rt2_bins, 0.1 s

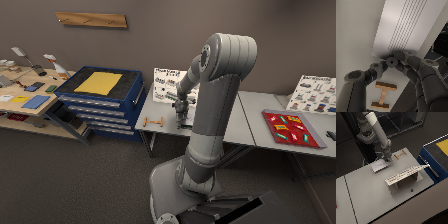R 476 -134 85, 0 1 -100, -98 19 0, 16, tips 0 -21 175, 30 14 176, 0 18 177, -30 95 176. Base. Camera 12 132 788, 59 -21 -78, -34 -94 0

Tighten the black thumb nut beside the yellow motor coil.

0 128 128 128 127 129 133 225 128 128 128 128 129 128 128 130 127 128 128 128 128 128 128
